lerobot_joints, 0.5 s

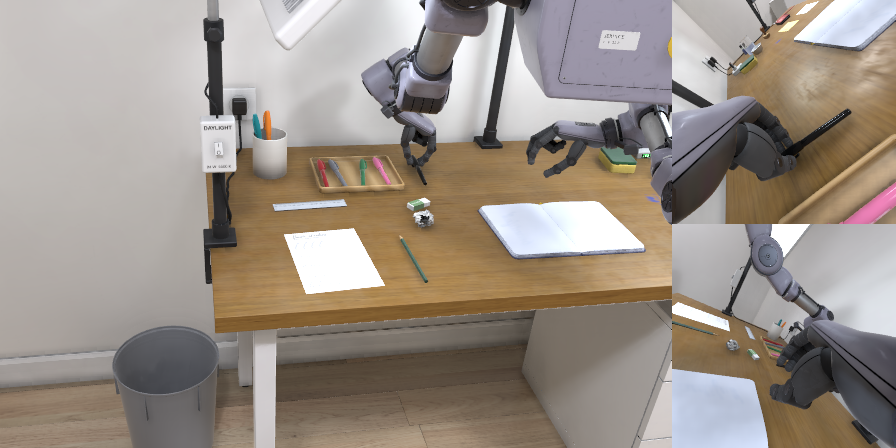R joints -6 -3 112 65 -89 -63, 365 -38 860, -1 55 -84, 25 81 53, 28, tips 15 25 124, 22 69 125, 5 68 126, -11 40 66, -27 37 60. L joints 36 4 50 41 -85 -90, 562 204 765, 0 -1 -100, -9 100 -1, 10, tips 15 -32 124, 21 -58 125, 5 -56 125, -12 -42 57, -28 -40 52. Torso joints 566. Base. Camera -1018 391 1479, 87 0 -50, 3 -100 5
{"right_j1.pos": -6.0, "right_j2.pos": -3.2, "right_j3.pos": 112.4, "right_j4.pos": 64.9, "right_j5.pos": -88.9, "right_j6.pos": -63.3, "right_grip.pos": 30, "right_thumb_x.pos": 14.9, "right_thumb_y.pos": 25.3, "right_thumb_z.pos": 124.3, "right_index_x.pos": 22.4, "right_index_y.pos": 69.0, "right_index_z.pos": 125.3, "right_middle_x.pos": 5.0, "right_middle_y.pos": 68.4, "right_middle_z.pos": 125.6, "right_ring_x.pos": -11.3, "right_ring_y.pos": 40.1, "right_ring_z.pos": 66.1, "right_little_x.pos": -27.0, "right_little_y.pos": 37.5, "right_little_z.pos": 59.9, "left_j1.pos": 36.1, "left_j2.pos": 3.9, "left_j3.pos": 49.8, "left_j4.pos": 40.7, "left_j5.pos": -85.2, "left_j6.pos": -90.0, "left_grip.pos": 11, "left_thumb_x.pos": 14.6, "left_thumb_y.pos": -31.6, "left_thumb_z.pos": 124.3, "left_index_x.pos": 21.4, "left_index_y.pos": -57.5, "left_index_z.pos": 125.0, "left_middle_x.pos": 5.0, "left_middle_y.pos": -56.3, "left_middle_z.pos": 125.4, "left_ring_x.pos": -11.7, "left_ring_y.pos": -42.2, "left_ring_z.pos": 57.0, "left_little_x.pos": -27.6, "left_little_y.pos": -39.8, "left_little_z.pos": 51.6, "t1.pos": 565.7, "forward.pos": 0.0, "left.pos": 0.0, "turn_left.pos": 0.0}

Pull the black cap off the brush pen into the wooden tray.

{"right_j1.pos": -3.1, "right_j2.pos": -2.8, "right_j3.pos": 107.6, "right_j4.pos": 67.6, "right_j5.pos": -88.8, "right_j6.pos": -68.0, "right_grip.pos": 29, "right_thumb_x.pos": 15.0, "right_thumb_y.pos": 24.9, "right_thumb_z.pos": 124.5, "right_index_x.pos": 22.4, "right_index_y.pos": 68.5, "right_index_z.pos": 124.6, "right_middle_x.pos": 5.0, "right_middle_y.pos": 67.8, "right_middle_z.pos": 125.2, "right_ring_x.pos": -11.3, "right_ring_y.pos": 40.1, "right_ring_z.pos": 66.8, "right_little_x.pos": -27.0, "right_little_y.pos": 37.5, "right_little_z.pos": 60.1, "left_j1.pos": 33.1, "left_j2.pos": 2.6, "left_j3.pos": 58.3, "left_j4.pos": 42.3, "left_j5.pos": -88.8, "left_j6.pos": -86.3, "left_grip.pos": 0, "left_thumb_x.pos": 15.1, "left_thumb_y.pos": -38.6, "left_thumb_z.pos": 122.7, "left_index_x.pos": 21.4, "left_index_y.pos": -54.8, "left_index_z.pos": 124.1, "left_middle_x.pos": 5.0, "left_middle_y.pos": -52.7, "left_middle_z.pos": 123.9, "left_ring_x.pos": -11.5, "left_ring_y.pos": -41.4, "left_ring_z.pos": 57.6, "left_little_x.pos": -27.4, "left_little_y.pos": -39.9, "left_little_z.pos": 51.5, "t1.pos": 565.7, "forward.pos": -0.1, "left.pos": 0.1, "turn_left.pos": 0.0}
